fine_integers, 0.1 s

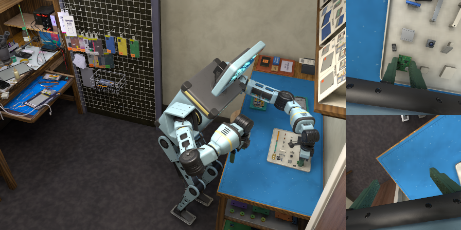R 382 -211 1057, -1 0 -100, 0 100 0, 110. L 629 116 872, 0 0 -100, -29 96 0, 26. Base. Camera 850 -1358 2329, -47 60 -65, 79 61 0
38210,-21052,105677,5,-31350,-21,11000,62947,11581,87173,4632,-31041,40,2559,0,0,0

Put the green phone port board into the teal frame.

38886,-21236,105674,6,-31426,-7,11000,62975,11590,87449,4632,-31072,60,2277,-16,2,2
